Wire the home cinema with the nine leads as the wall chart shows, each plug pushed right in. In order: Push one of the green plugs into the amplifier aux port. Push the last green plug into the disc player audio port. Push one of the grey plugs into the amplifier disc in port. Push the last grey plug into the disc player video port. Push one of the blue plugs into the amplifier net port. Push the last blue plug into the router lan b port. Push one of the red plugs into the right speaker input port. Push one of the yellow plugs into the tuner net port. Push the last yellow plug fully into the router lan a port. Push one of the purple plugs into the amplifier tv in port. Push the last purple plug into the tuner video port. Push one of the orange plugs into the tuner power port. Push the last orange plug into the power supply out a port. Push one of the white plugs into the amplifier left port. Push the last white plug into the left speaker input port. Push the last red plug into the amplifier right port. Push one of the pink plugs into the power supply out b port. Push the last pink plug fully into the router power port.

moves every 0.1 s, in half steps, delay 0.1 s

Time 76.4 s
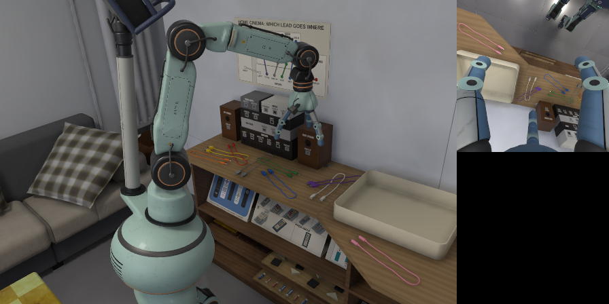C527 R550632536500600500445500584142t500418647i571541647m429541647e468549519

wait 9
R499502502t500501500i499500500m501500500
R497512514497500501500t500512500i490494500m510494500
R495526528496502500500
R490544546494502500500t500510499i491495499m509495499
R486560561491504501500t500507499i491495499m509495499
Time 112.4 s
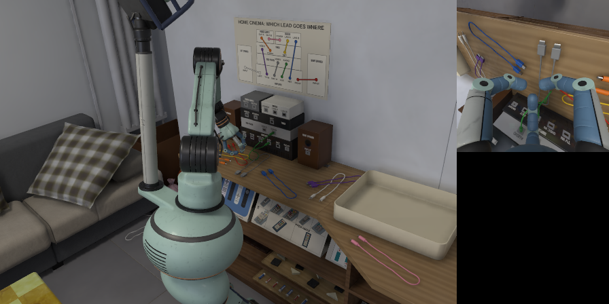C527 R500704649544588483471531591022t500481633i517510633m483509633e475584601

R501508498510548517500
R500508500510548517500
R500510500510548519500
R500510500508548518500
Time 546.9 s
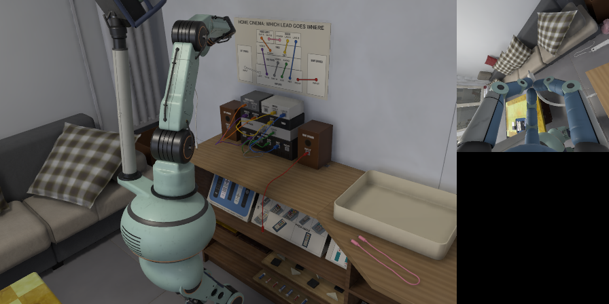C527 R438599693421552532548585480003t500491646i508505637m490503637e462559591

R500500601498550495500
R512500598498552495500
R523500587498550495500
R528500574496548494500
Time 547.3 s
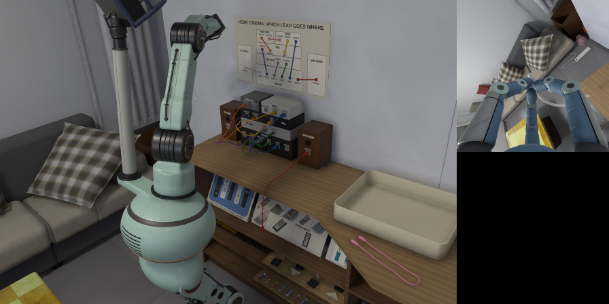C527 R439600715438556555542583462003t500491646i508505637m490503637e459562596

R530500558493542495500
R533498546495538496500
R531500536497532497500
R525500528499526497500
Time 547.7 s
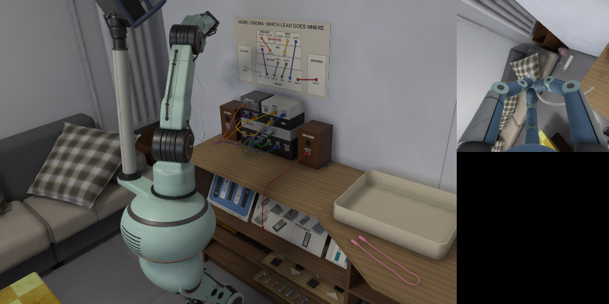C527 R446600727458561567531579448003t500491646i508505637m490503637e458563599

R521500522501520498500
R515500517501514498500
hold
hold
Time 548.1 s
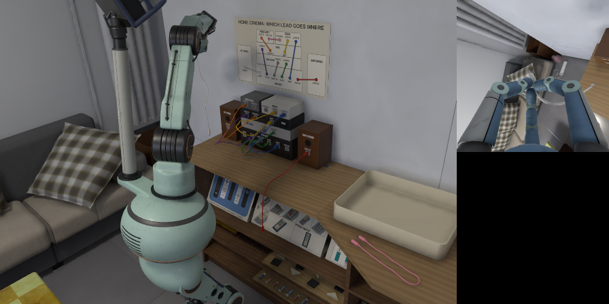C527 R450600731467561572526579444003t500491646i508505637m490502637e457564600

hold
hold
hold
hold
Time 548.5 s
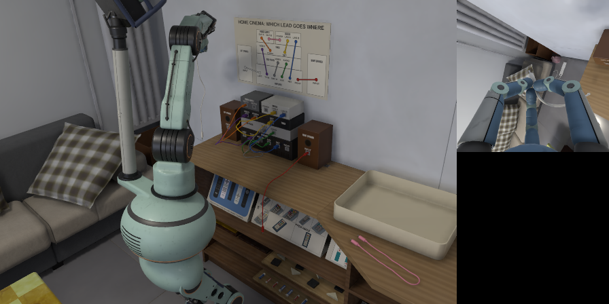C527 R450600731467561572525579444003t500491646i508505637m490502637e457564600

hold
hold
hold
hold
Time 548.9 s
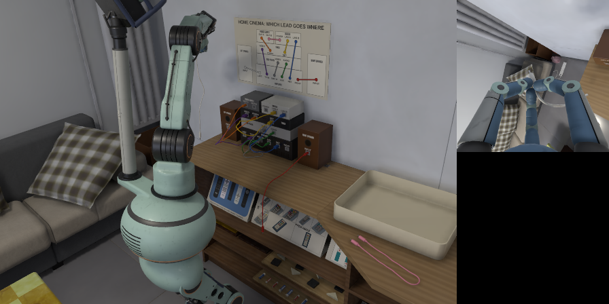C527 R450600731468561572525579444003t500491646i508505637m490502637e457564600

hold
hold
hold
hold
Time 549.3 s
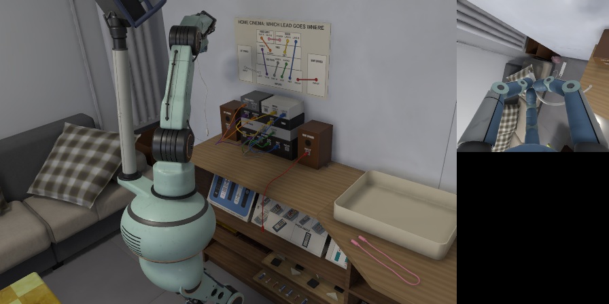C527 R450600731468561572525579444003t500491646i508505637m490502637e457564600

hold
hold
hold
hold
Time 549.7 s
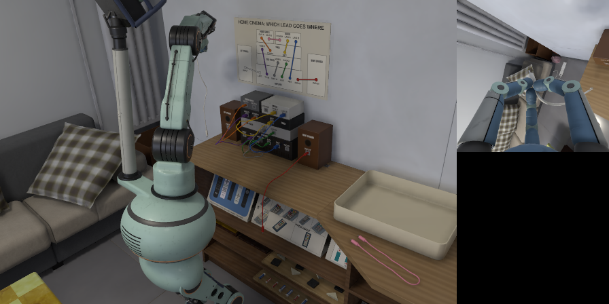C527 R450600731468561572525579444003t500491646i508505637m490502637e457564600

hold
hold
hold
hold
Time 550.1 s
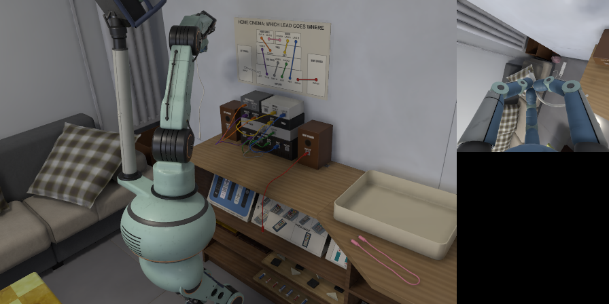C527 R450600731468561572525579444003t500491646i508505637m490502637e457564600

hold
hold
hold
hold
